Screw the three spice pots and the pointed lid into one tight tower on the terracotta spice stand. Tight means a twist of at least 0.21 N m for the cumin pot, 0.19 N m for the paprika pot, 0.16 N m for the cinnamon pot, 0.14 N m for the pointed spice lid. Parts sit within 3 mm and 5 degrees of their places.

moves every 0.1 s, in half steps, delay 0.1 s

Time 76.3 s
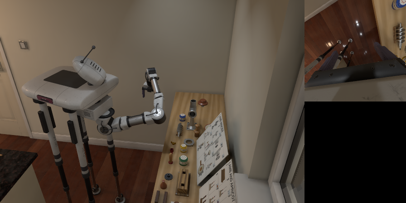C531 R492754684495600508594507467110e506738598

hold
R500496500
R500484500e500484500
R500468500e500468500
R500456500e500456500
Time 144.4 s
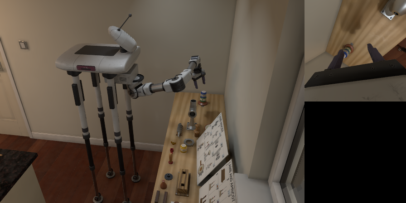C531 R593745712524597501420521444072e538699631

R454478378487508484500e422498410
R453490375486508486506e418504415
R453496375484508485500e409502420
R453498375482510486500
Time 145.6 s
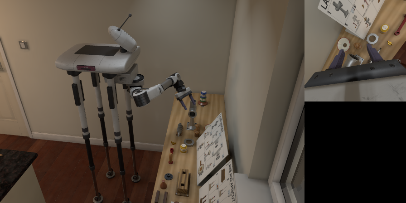C531 R562752633544579457417518448068e475703589

R461584409480510503500
R463586410480510503500
R463582414481510505500
R467576422483510506500
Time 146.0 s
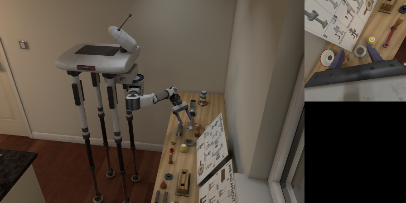C531 R555768616540573445414510450068e466707588

R473568433485508505500
R480558447490506504500
R489546463492504503500
R496534477
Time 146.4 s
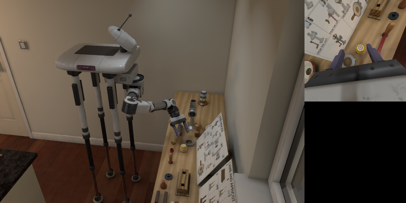C531 R549783601534568435411502455068e462712586

R500522489
hold
hold
hold
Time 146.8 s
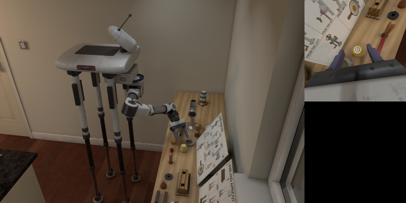C531 R548788598533567433410500455068e462715586

hold
R501520492
R504542484
R506558481e512528496
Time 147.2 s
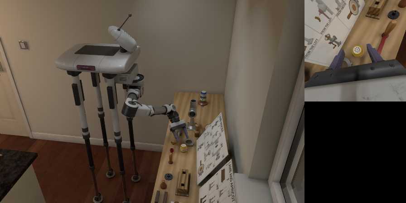C531 R549792596533567433410500456068e462718585

R507562481
R507554483
R506544485
R504530489
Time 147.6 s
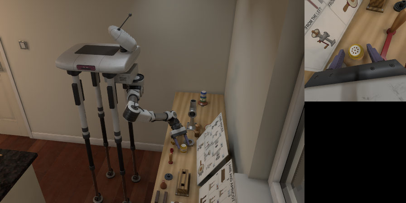C531 R550804592533567433410500456068e464724585

R503520493
R501510496
R500504500
hold
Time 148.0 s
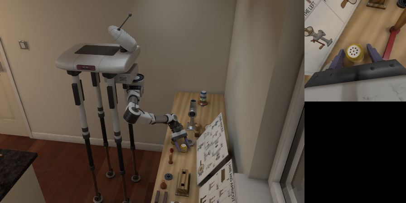C531 R551806591533567433410500455068e465726585

R500500500500500500460
R500500500500500500460
R500500500500500500460
hold
R500500500500500500460
R500500500500500500460
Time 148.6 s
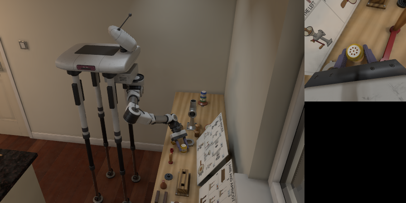C531 R551807591533567433410500455046e465726585

R500500500500502500490
R500500500500502500490
R500500500500500500490
hold
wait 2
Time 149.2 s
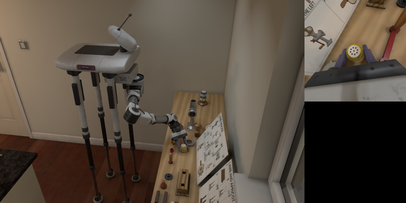C531 R551807591533567433410500456046e465726585

hold
R504472506500498500500
R507442516502496501500
R514418534502490501500e501444507
R520406551500484500500e509434510
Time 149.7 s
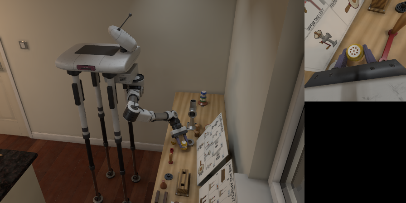C531 R552796595535567435412500453046e464719585

R527398567497482501500
R529398572497480501500
R530400575500478500500
R531400573500478500500
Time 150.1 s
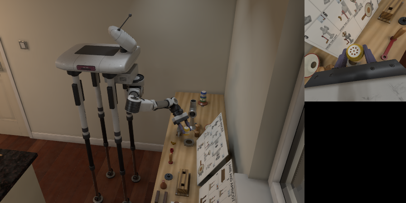C531 R558774610544567440420499440046e468706588

R532400575500478500500e523480507
R532400575500478500500e527488507
R532404575501478498500e532474513
R534406581501478498500e541466516
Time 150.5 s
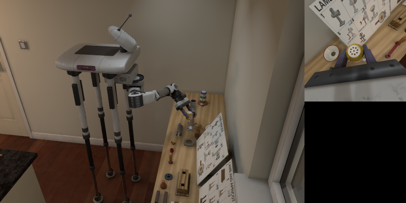C531 R565753627553567448431500428046e474701590

R537414590500476500500e563494510
R540426598500472500500e576502514
R544446606500468500500
R546462616500468500500
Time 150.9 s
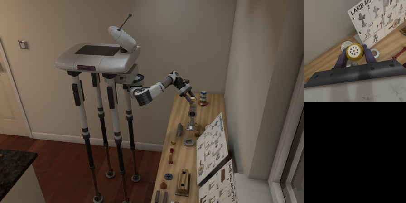C531 R574737648562567461447500415046e489698594

R548478623501466498500
R547490625501464498500e601522538
R548498623500464500500e602534541
R547502625500464500500e592518550
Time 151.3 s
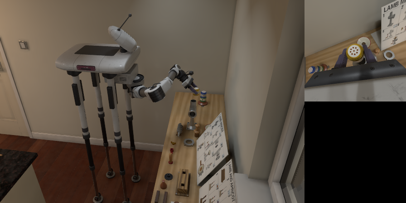C531 R582734671570567476467500406046e504698600

R546504626501464498500
R544508626501464498500
R546520622501466498500
R544532621500466500500
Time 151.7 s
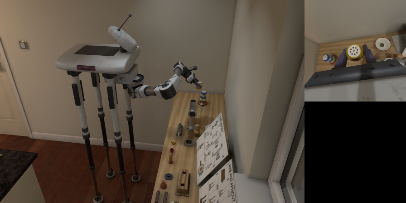C531 R594736701574567496495499400046e527701615

R541544618502466501500
R539554613503468499500
R537564606501468498500
R536570603500470500500
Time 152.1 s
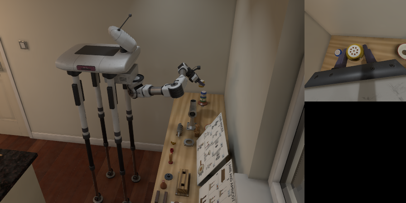C531 R601745723573567512516500401046e537706625

R537574601502470501500
R534576598503472499500
R531572588501474498500
R527566578500478500500
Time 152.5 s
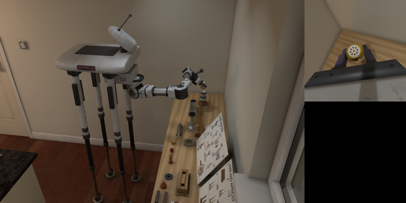C531 R608761745569567527537500407046e547716638

R521558560500482500500e517532537
R515550543501486498500e511526526
R508538523
R503528508
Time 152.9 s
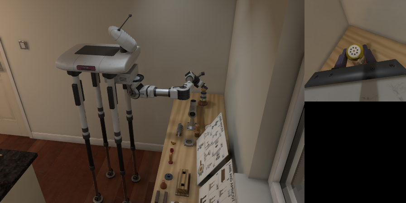C531 R612774757565567536548500412046e552725648

R502514501
hold
R501500498
hold
R501500498500498500500
hold
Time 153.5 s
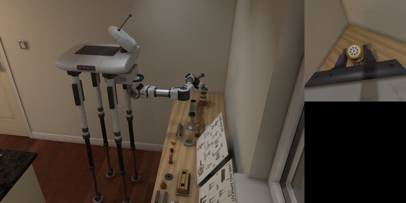C531 R613775757565567536548500412046e552726648

hold
R501504498
R501506498
R501508498
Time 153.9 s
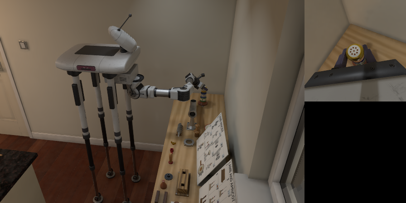C531 R613776757565567536549500413046e552727648

R501508498
R500506500
R501506498
R500500500
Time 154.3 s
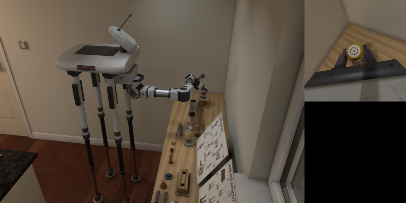C531 R613777757565567536549500413046e552728648

R501500498
hold
hold
hold
hold
R503500499500500500516
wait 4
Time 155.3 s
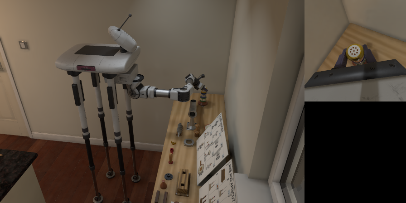C531 R613777757565567536549500413046e552728648

hold
hold
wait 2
R498500499499500502500
R498502499494500510500
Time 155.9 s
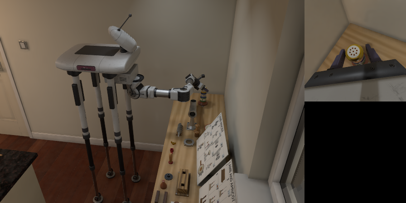C531 R613777757565567536549500413062e552728648

R499504497487500521500
R498504499482500534500
R496506499477502542500
R494504498475500546500
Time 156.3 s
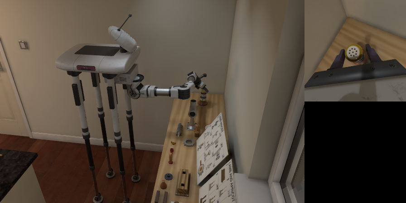C531 R613778757554579530549500413062e553724652

R492506499475498546500
R493506497473496545500
R493506497472488543500
R494504500475458529500
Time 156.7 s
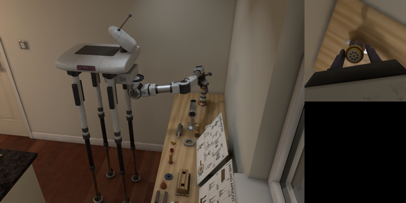C531 R611779756520597512551500414062e555721672

R494504500479426515500
R497502497485406505500
R501502498489398500500
R500500500493396497500
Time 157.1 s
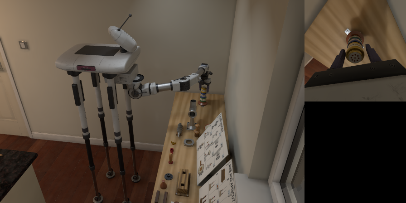C531 R610780756505600504589497454062e556722679

R500500500493396497500
R501500498494396498500
R500502500494394498500
R500502500494394500500
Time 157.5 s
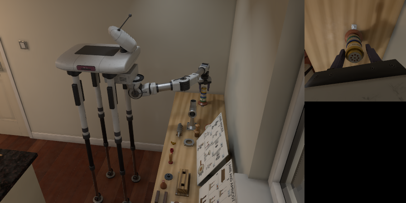C531 R610780756504600503595495529062e556723679

R500500500494396500500
R498500499496396500500
R498500499496394499500
R500500500496394499500
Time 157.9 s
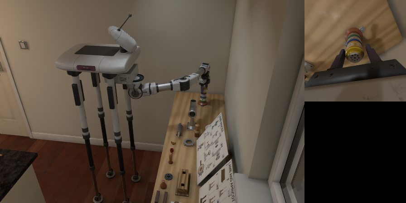C531 R610780756502600502547498588062e555723681

R500500500497396501500
R500500500497400501500
R500500500497404501500
R500500500497416501500
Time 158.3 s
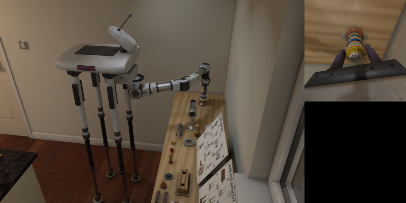C531 R610780756501600501482499598062e555724682

R500500500500432500500
R500500500500460500500
hold
hold
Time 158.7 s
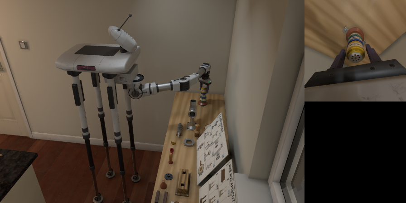C531 R610780756500600501437499577062e555724683

hold
R498500499500500500500
R498500499500500500480
hold
